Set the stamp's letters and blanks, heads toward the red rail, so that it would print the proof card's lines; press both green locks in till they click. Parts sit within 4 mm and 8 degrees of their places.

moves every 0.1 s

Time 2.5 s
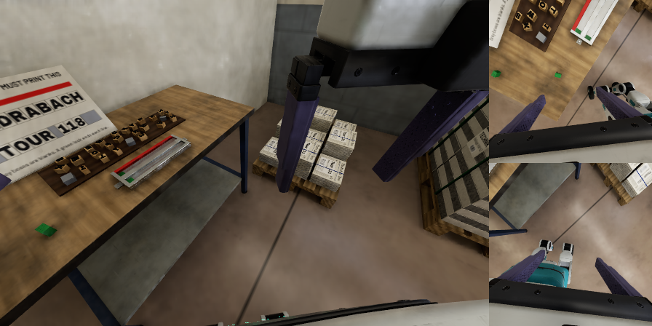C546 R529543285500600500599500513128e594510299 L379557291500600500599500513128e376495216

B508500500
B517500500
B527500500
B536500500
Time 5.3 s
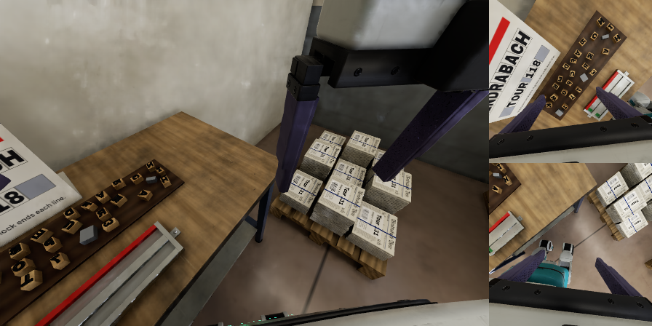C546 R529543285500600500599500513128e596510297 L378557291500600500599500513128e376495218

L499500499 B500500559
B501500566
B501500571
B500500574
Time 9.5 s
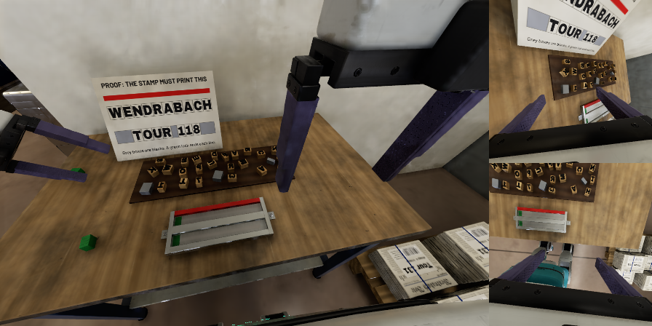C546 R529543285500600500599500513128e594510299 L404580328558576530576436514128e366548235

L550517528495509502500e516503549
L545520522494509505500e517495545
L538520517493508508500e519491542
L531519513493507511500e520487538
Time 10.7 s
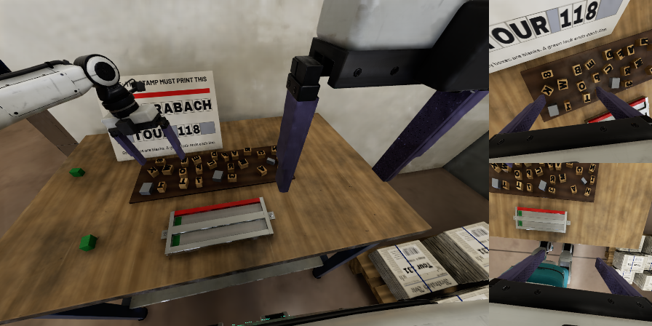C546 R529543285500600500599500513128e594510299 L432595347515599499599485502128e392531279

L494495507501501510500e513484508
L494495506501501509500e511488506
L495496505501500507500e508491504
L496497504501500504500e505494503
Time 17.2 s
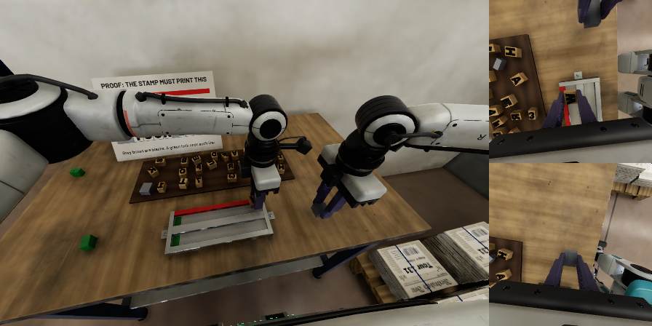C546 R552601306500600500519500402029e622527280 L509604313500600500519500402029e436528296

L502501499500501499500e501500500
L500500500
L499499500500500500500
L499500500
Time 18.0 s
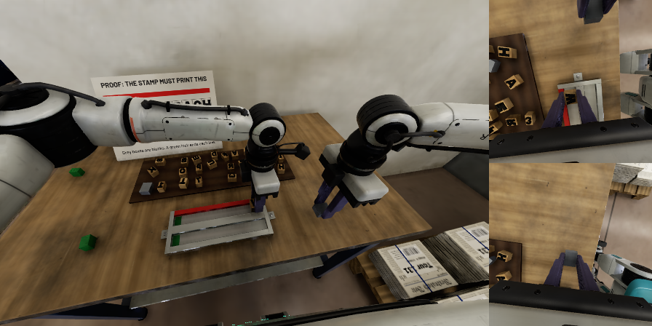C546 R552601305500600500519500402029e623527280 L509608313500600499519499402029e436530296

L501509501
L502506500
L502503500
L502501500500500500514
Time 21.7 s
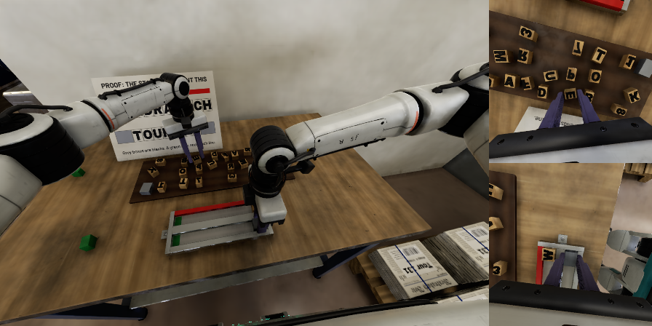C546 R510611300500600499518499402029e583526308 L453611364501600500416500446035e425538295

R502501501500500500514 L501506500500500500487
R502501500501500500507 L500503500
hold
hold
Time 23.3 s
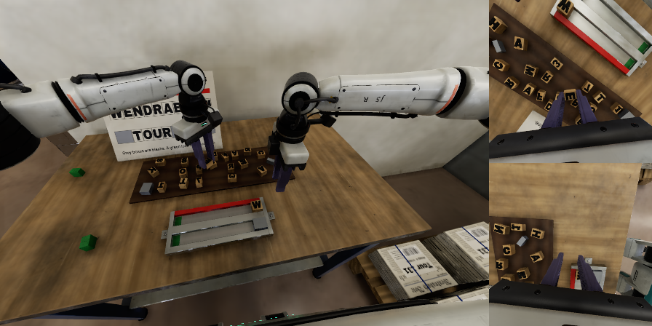C546 R526599329499600499508499400036e596523302 L470599346500600501446501416029e417529292

R520498557501505499500 L535498462499477499500
R515500557501505499500 L535499462499477500500
R510502557501504500500 L535502462499477500500
R505504556501504500500 L535504462499477499500
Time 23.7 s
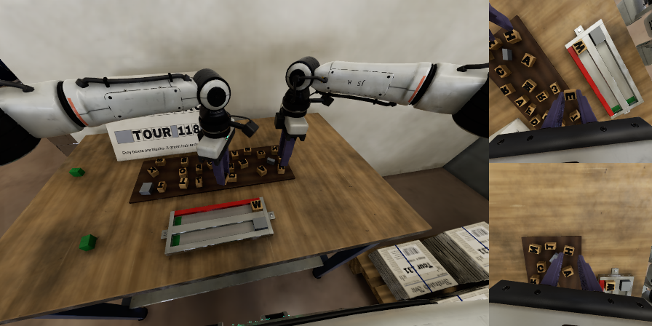C546 R532599354499600498501498400036e591525305 L485599329500600501479501402029e419527292

R500506554502505499500 L535505462499477499500
R495511550502505499500 L532508465499478500500
R493514545502504499500 L528510469499479500500
R493513533502503499500 L520509478499483499500e512498502
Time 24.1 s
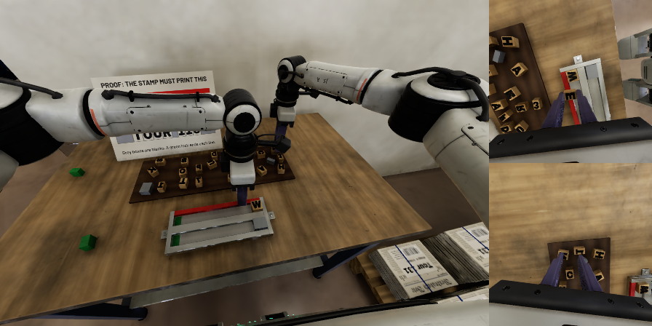C546 R531604374500600499494499400036e572531311 L499603314500600500511500401029e426528294

R494509520502503500500 L512505487500489499500e507498501
R496504509 L506502493500495500500
R498502503
hold
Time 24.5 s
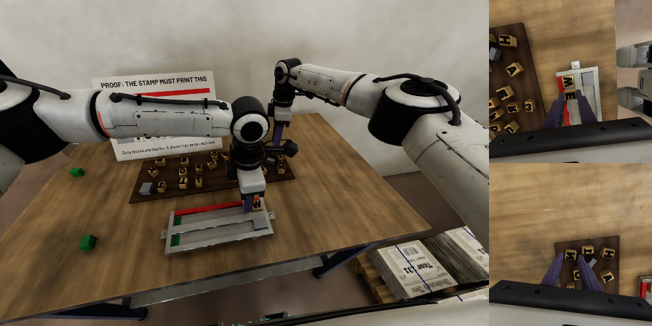C546 R530605378500600500492500400036e565533312 L501604312500600500518500402029e429527295

hold
hold
hold
R500502500 L501506501500499499500
R500505500 L502512501
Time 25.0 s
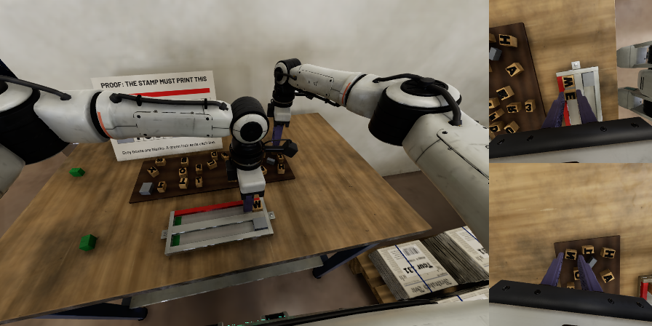C546 R530606378500600500492500400036e565533312 L501605312500600500519500402029e428528295

R500507500500499500500 L501513501500499499500
R500507501 L501511501
R499508500 L500509500
R499510500 L501507500
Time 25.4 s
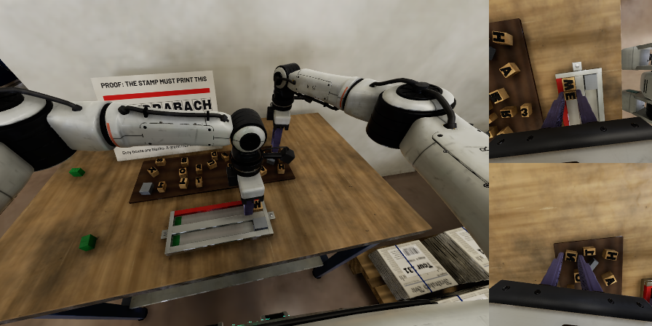C546 R530609378500600500493500400036e565535312 L502610312501600500520500402029e429531295

R500509500 L502504500501500500500
R501506500500500500486 L502501500500500500514
L502501500500500500507
hold
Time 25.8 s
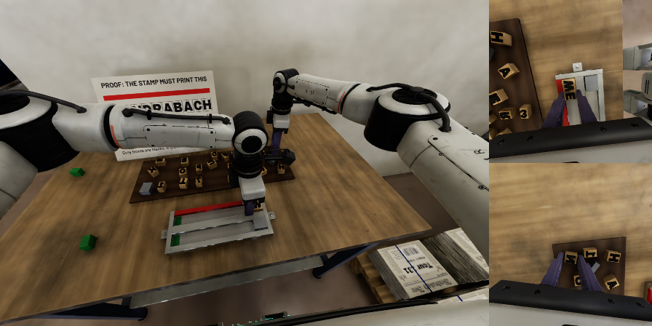C546 R530612378500600500493500400033e565536312 L502611312501600500520500402029e429531295

hold
R500498500 L500499500
R500489500 L500490500
R501479500 L498480501500499500500
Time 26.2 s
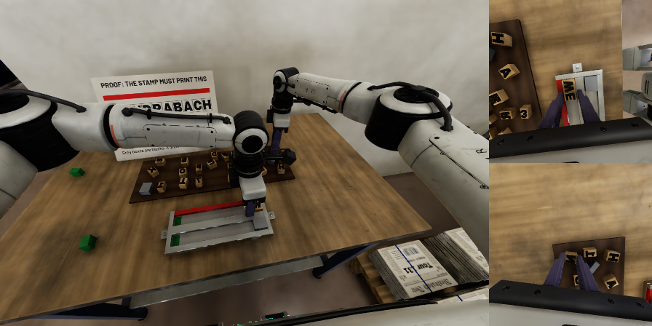C546 R530610378500600500493500400029e565535312 L503609312501600501520500402036e429531295

R506477497500499500504 L491479501500492500500
R512481491 L481483502500483500500e481487495
R524487483499498500500 L462488505499469500500e465487490
R533492475499496500500 L445493507499457500500
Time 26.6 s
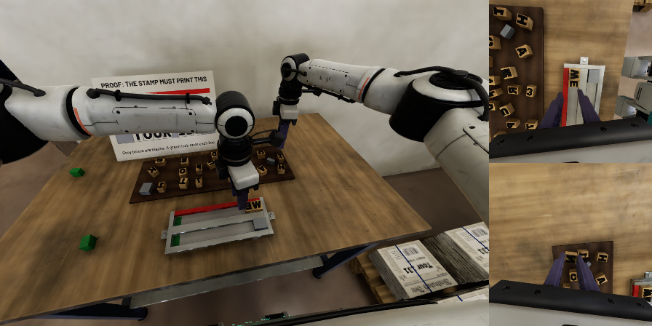C546 R536601374500600501495501400029e575530310 L493602314501600501546500411036e420525293

R531494468499495500500 L439495509499452500500
R525494464499496500500 L440496511499451500500
R515496462499496500500e536491482 L444497512499450500500e461495478
R504498461499496500500 L451498512499450501500e470495480
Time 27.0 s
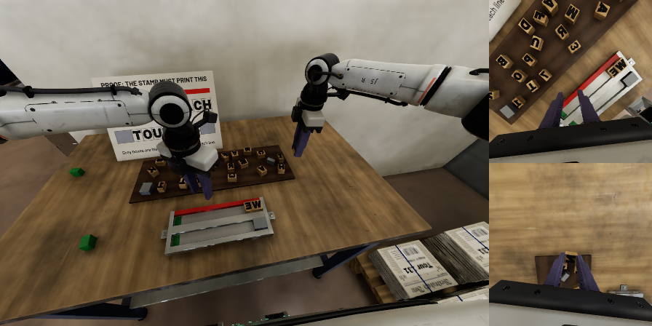C546 R547599359500600501502501400029e596526302 L467600318502600501594499467036e399524283

R491499459498496500500 L459499513499450501500e479498485
R481501458498495500500 L465500514499451500500e485497488
R469502457499495500500 L472501516499451500500
R459503455499496500500 L479502516499450501500
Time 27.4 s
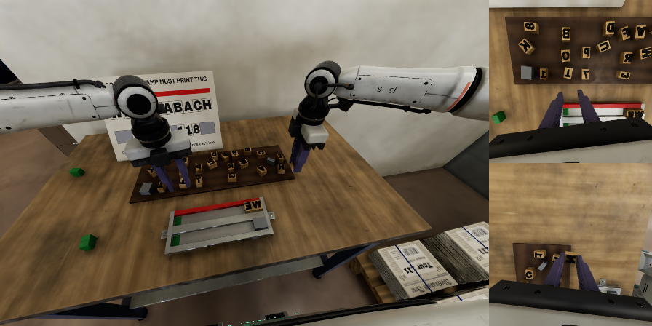C546 R539599341500600501509501400029e601524299 L451600324501600500591499541036e392523277

R446504454499496500500 L486505517500450501500
R437506454499496500500 L492508518500451501500e506500505
R431509455499496500500 L499510518500451500500e510500508
R431510458499496501500 L504511517501453500500e511503509
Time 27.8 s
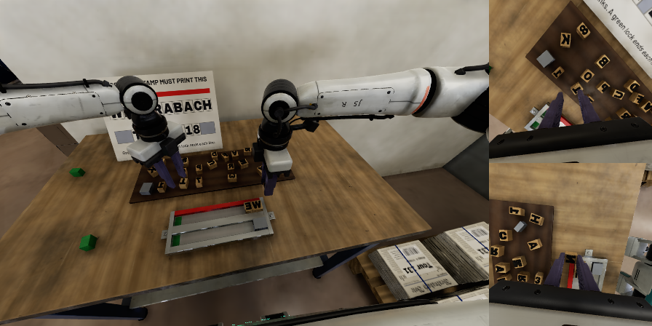C546 R512602320501600500515500401029e585523307 L447603332501600500537500593036e395524279

R447508469500496501500 L505510511500464500500e510504508
R467504483 L504505507500477500500e507501505
R485502493 L503502503501489500500
hold
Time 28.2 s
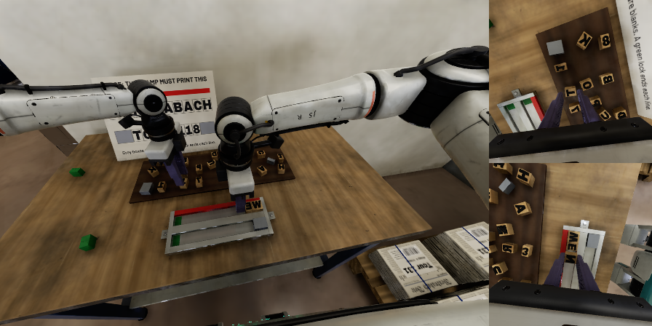C546 R496604311501600501518500402029e570524310 L449606336500600500498500600036e398524282

R500500500
hold
R500501500
R500506501499500501500 L499502500
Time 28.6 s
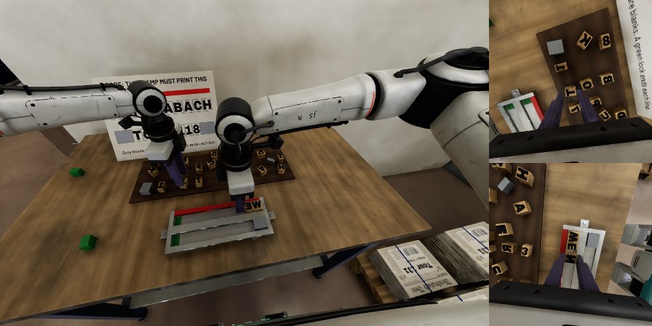C546 R496605311500600500518500402029e570524310 L449606335500600501498499600036e397524282

R501511500 L499505500
R501512500499500501500 L499506500
R500511500 L500506500499501500500
R500509501 L500508500
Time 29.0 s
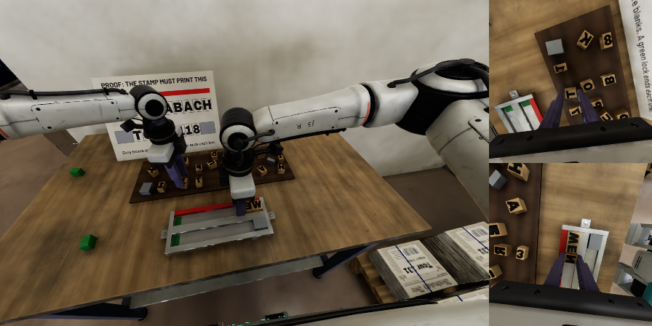C546 R496610311499600499518499402029e571527311 L448608335500600500499500600036e398526282

R501507501 L500510500
R502504500 L500508500
R503501501500500500514 L500506500501500500486
R502501501500500500508
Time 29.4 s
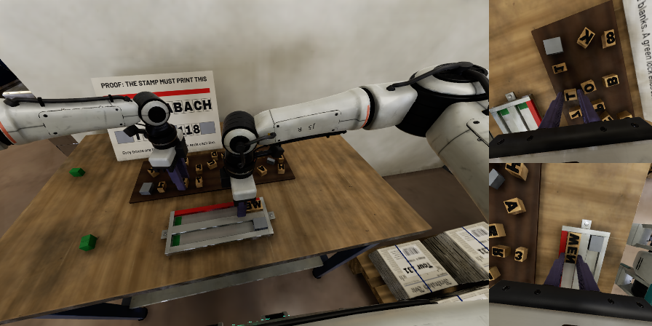C546 R497611311499600499519499402029e571528311 L448612335500600500499500600036e398527282

R501501500
hold
hold
hold
R500498500 L500498500
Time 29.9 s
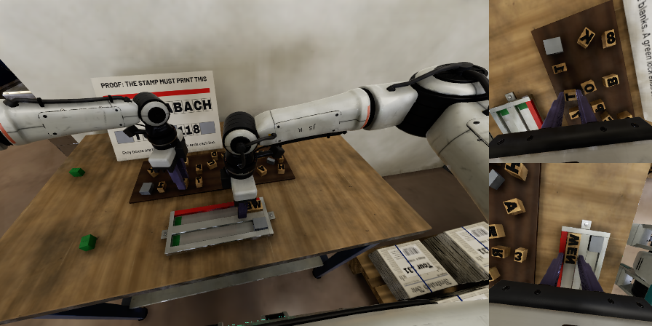C546 R497611311499600499518499402037e571528311 L448612335500600500499500600029e397527282

R500490500 L500489500500500500504
R501481501500499500500 L500480500499501500500
R506479505500496500500 L499478497499508501500
R514482513501491500500 L497481493500517501500
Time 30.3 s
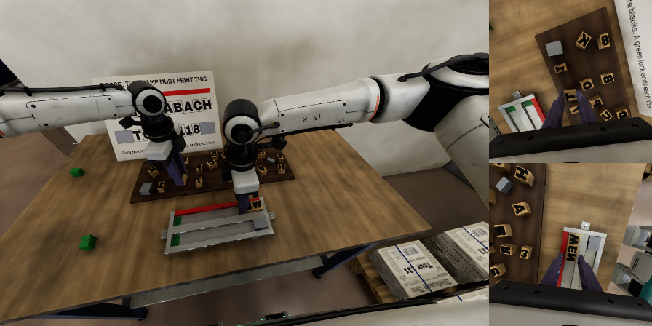C546 R498604312499600499521499402037e573525310 L448605335500600500505500600029e397525282

R526488527501483500500 L495487485500531500500e489491490
R536492539501476500500e530498492 L495492478500543500500
R537494546501473500500 L500495475499548500500
R533495549502473500500 L505496474499549500500
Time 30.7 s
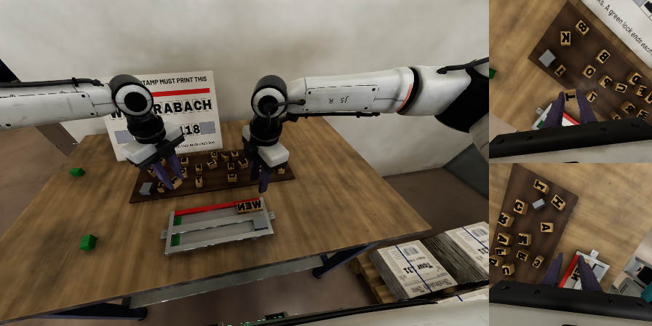C546 R512600328498600500551501414037e585524307 L447600326500600501560500580029e391522277

R524497549502473499500 L511497475499550500500
R516498548502472499500 L518497475499550500500e500499500
R505500547503472499500 L525499475499550500500e507496505
R496502546503472499500 L532500477500550500500
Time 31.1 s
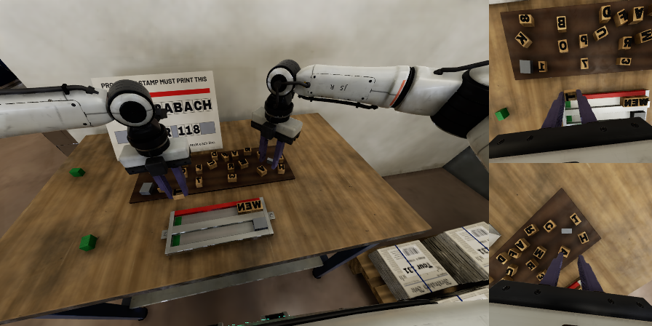C546 R519599349498600502582503443037e584527308 L455599315500600500599500515029e391522276

R486504544503472499500 L539501478500549500500
R478506543503473499500 L545503478500549500500
R472510539503474499500 L551504480500548500500
R468512534503475499500 L554505482499546500500e543501524
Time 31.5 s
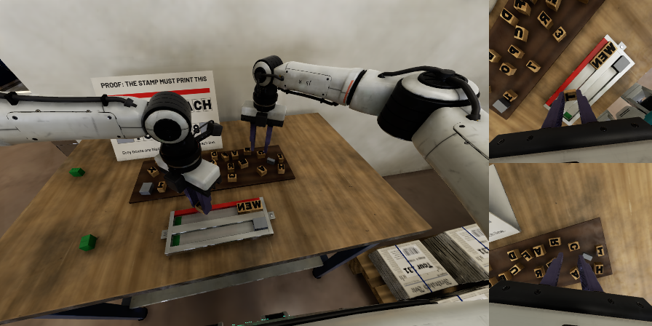C546 R511602368498600503598503480037e565531311 L474600306499600501582501443029e403523285

R472511524503480499500 L558507483499546499500e547502522
R480508514503486499500 L560508484500546499500
R489504508502492500500 L548507488501538499500
L530504493501525499500
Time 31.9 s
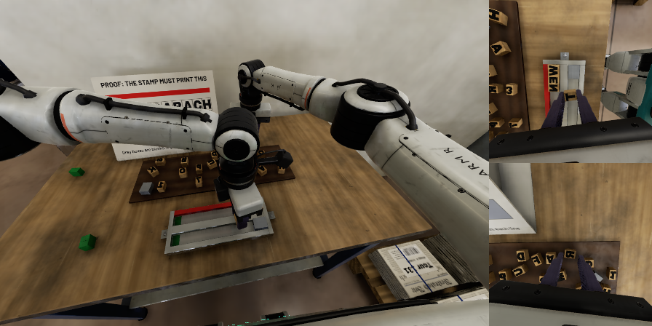C546 R503605375498600505600502502037e548535311 L497603299499600500535500406029e425525294

R498500501501500500500 L514502497500513499500
hold
hold
hold
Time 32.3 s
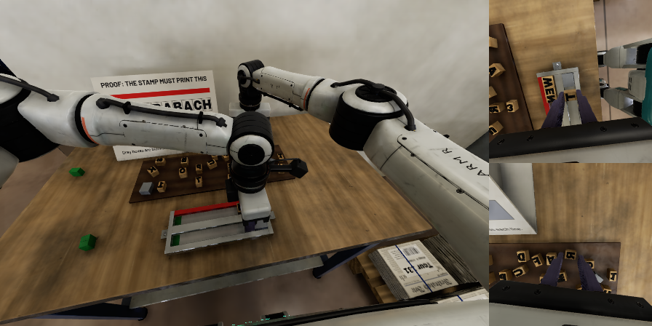C546 R503605376498600506600502503037e548535311 L502604298500600500518500402029e428526294

hold
R500503500 L501507501
R500505500500499500500 L501513501500499501500
R500506500 L501514500
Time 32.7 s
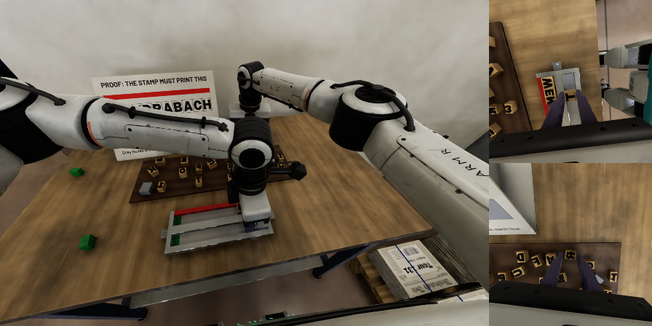C546 R503606375498600506600502504037e548535311 L502606299499600500519500402029e429528295

R499506500 L501511500
R499508500 L501508500
R500510501 L501506500
R500509501 L502504500
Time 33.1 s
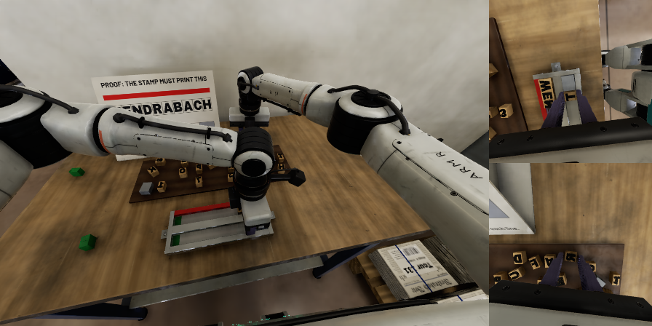C546 R502610376498600506600502504037e547537311 L503610299499600500519500402029e429530295

R500506500500500500485 L502502501500500500515
R500503500 L502501501500500500508
hold
hold
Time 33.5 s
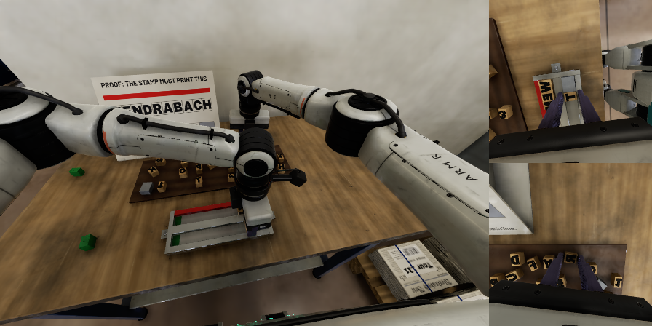C546 R502611376498600506600502504036e547538311 L503611299499600500519500402045e430530295

hold
hold
R500498500 L500498500
R500489500 L500490500
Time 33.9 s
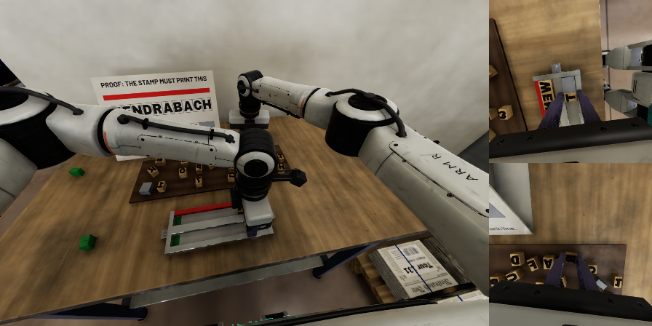C546 R502611376498600506600502504029e547538311 L504611299499600500519500402037e430530295

R500479499500501500504 L499481500
R503477496500505500500 L494479504e492485497
R507481492499511501500 L487481511
R514487482498520501500 L474486521500499500500
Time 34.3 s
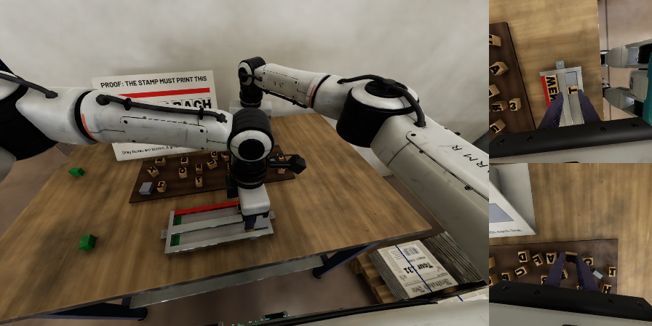C546 R504602374498600506600502495029e552533311 L501602301499600500519501402037e427525294

R521492473498528501500 L462491531500498500500
R526494467498531501500e551486497 L454494538500498500500
R528495464497532501500 L450495540500498500500
R529497463496532501500 L449497541500498500500
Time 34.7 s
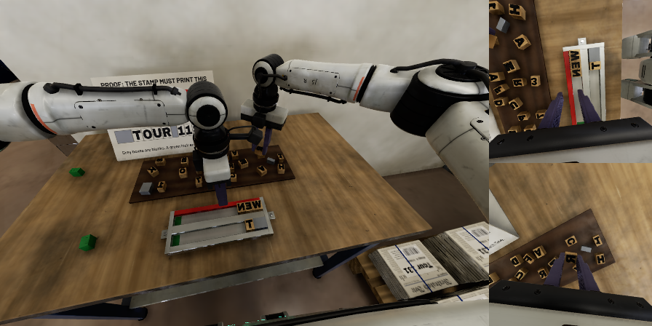C546 R514599361499600505588504452029e574527310 L481599317500600500522500403037e411525289

R529499463496532501500 L449500542
R529501464497533500500 L449503542500499501500e480503490
R528503464497533500500 L450505541501498501500e486504493
R526504466497532500500 L452510540501498500500e491507496
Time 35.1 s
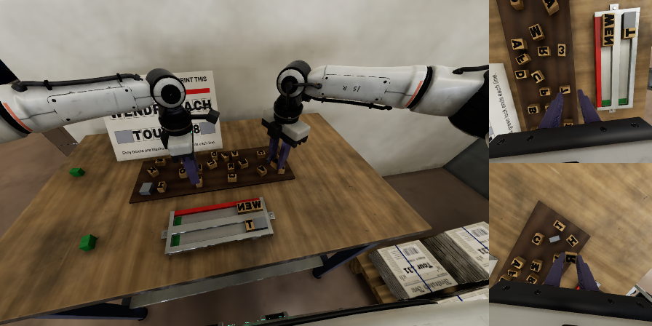C546 R527599345499600502554502416029e592525304 L458600335500600500525500403037e402528285

R524504470497530500500 L457514535501498500500
R517504479498524500500 L470513525
R510502488499515499500 L484509515501499501500
R504501494499507499500 L494505507
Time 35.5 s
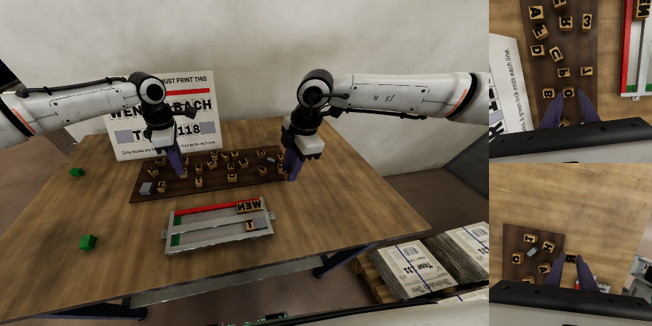C546 R535601335500600501521501402029e601525299 L444605346501600500527500404037e401531285

hold
hold
hold
hold
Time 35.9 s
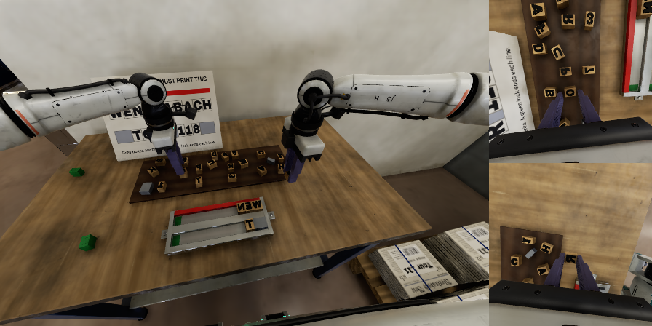C546 R535601334500600500519500402029e601525299 L444606347500600500527500404037e401531285

hold
L500505500
L500510500
L500512500499501500500
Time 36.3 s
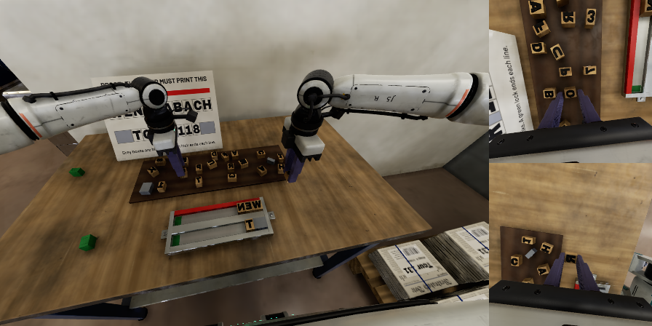C546 R535601334500600500519500402029e601525299 L444608347500600500527500404037e401533285

L500511500
L500508500500500500500
L500505500501500500485
L500503500
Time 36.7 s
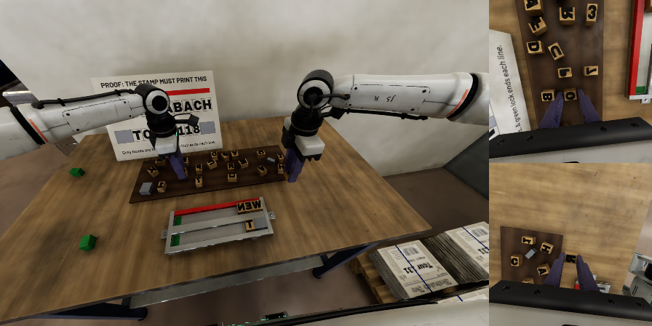C546 R535601334500600500519500402029e601525299 L444611347500600500526500403037e402534286

hold
hold
hold
hold
L500498500
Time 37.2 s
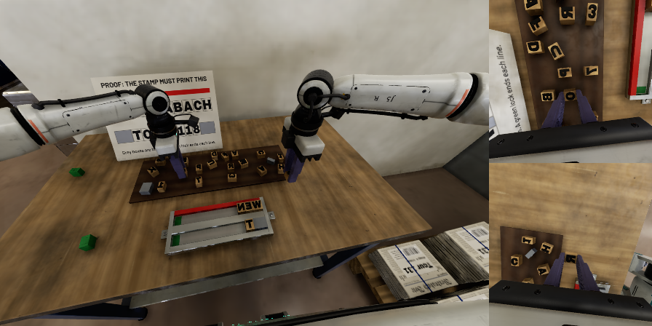C546 R535601334500600500519500402029e601525299 L444612347500600500526500403029e402535285

L500489500500500500504
L501479500
L505477496
L511480489e499486498
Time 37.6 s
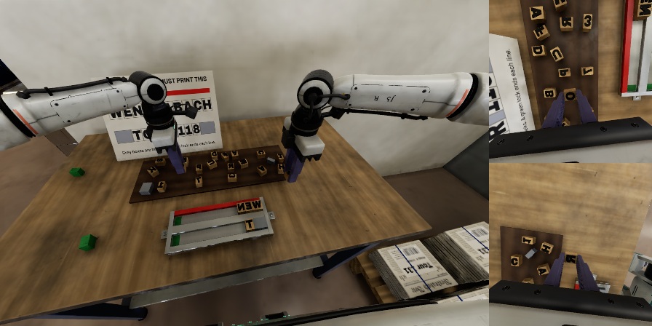C546 R535601334500600500519500402029e601525299 L446603346500600501526501403029e401531285

L523486478499501500500
L534491467499502500500
L541493461
L544494458499502499500
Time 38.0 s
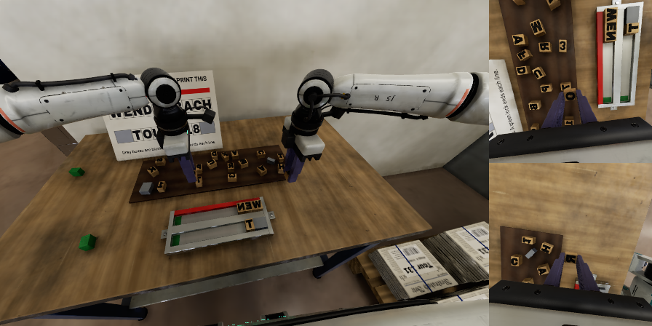C546 R535600334500600500519500402029e601525299 L461599331500600501524501403029e401527285

L546497457499502499500e512493506
L545500457499502500500e517492508
L545503456499502500500e521496510
L545505457499502499500e525499511
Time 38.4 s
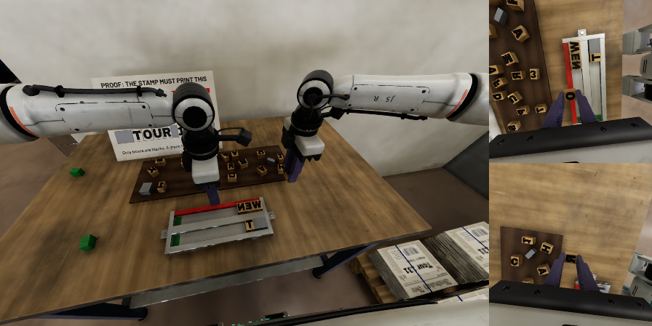C546 R535601334500600500519500402029e601525299 L481600312500600500521501402029e409525288

L543508460500502499500
L538510464
L527509474499501500500
L515506485
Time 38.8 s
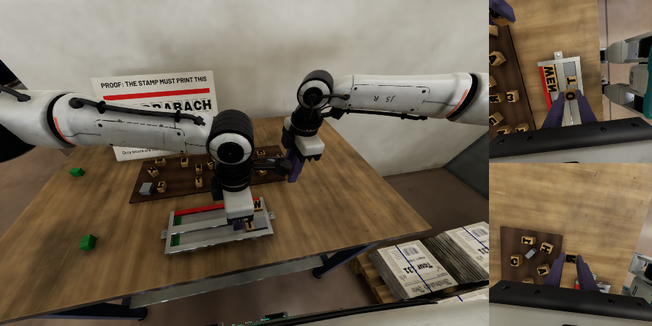C546 R535601334500600500519500402029e601525299 L496603298499600500519500402029e421525293

L506503494499501499500
hold
hold
L500506501
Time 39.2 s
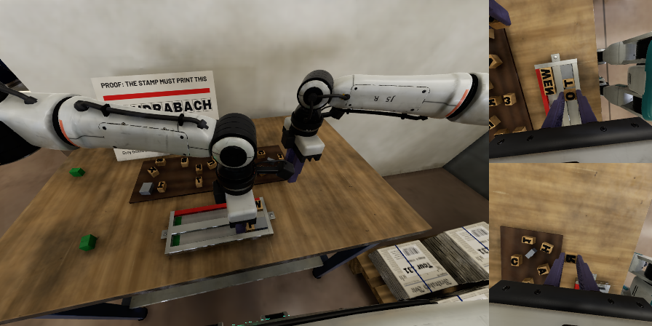C546 R535601334500600500519500402029e601525299 L497604297500600500518500402029e422526293

L500513501501500500500
L500514501
L500511500
L501508500
